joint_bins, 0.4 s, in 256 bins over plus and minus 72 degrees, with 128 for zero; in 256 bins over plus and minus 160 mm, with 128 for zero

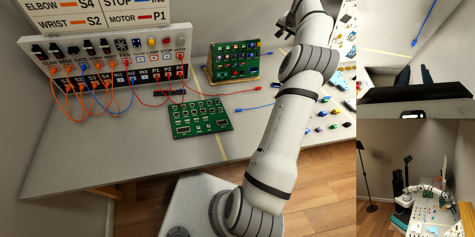R joints 2 52 39 -7 50 25, 907 -56 119, 62 -11 -78, 37 91 16, 28. Torso joints 278. Base. Head 21 56. Camera -9 175 498, 52 20 -83, 36 -93 0

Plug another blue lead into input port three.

128 131 129 126 124 132 65 128 128 128 128 128 128
